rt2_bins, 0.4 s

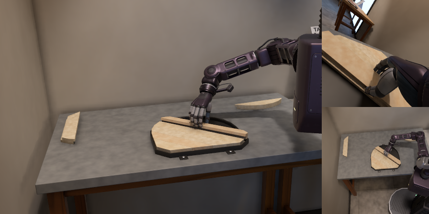R 420 -308 40, 1 18 -98, 28 94 18, 43, tips 13 12 105, 17 68 105, 3 68 105, -11 68 102, -23 64 92. Base. Camera 187 912 527, 29 -90 -32, -95 -29 -5

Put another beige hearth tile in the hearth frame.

0 129 128 126 128 128 128 165 128 128 128 128 128 128 128 128 128 128 128 128 128 128 128 128 128 128
